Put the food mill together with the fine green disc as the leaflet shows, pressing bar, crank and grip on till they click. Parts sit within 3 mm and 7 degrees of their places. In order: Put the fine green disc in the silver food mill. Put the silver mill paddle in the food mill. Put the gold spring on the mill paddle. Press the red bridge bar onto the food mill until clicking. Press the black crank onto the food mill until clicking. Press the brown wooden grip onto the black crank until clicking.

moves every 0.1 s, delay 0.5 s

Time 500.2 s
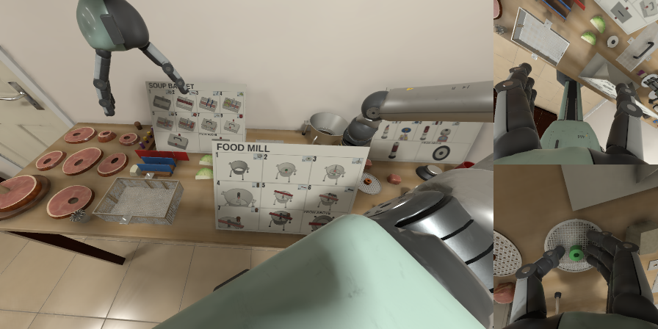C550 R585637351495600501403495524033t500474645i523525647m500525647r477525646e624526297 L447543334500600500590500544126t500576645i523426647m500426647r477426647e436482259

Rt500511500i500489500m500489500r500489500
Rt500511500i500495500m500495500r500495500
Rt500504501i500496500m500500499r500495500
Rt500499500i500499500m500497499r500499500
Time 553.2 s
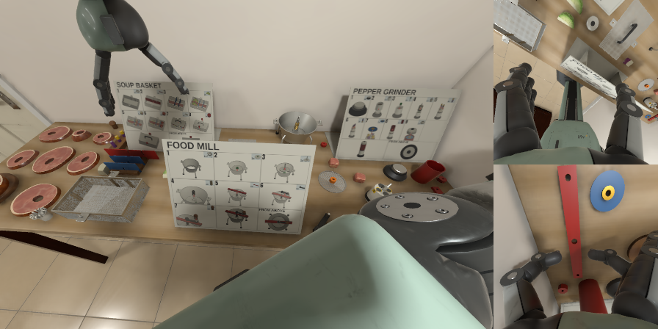C550 R686631309495600500400495505036t500471629i523603629m500525631r477603629e631523269 L447543334500600500590500544126t500576645i523426647m500426647r477426647e436482259

R499507499
R499513499i500502498
R499518499r500502498
R500518499i500505495
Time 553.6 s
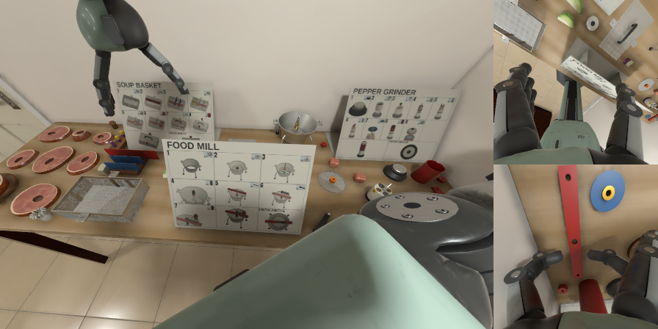C550 R686631309495600500400495505034t500472629i523599632m500524630r477599632e631523269 L447543334500600500590500544126t500576645i523426647m500426647r477426647e436482259

R500515499r500505495
R499510498
R499507498r500506495
R499504498
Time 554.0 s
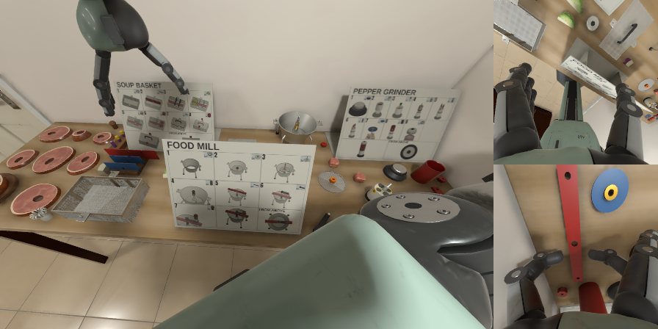C550 R686634309495600500400495505034t500473629i523598634m500525630r477598633e632525269 L447543334500600500590500544126t500576645i523426647m500426647r477426647e436482259

Rr500503497
R499501499r500502498
hold
hold
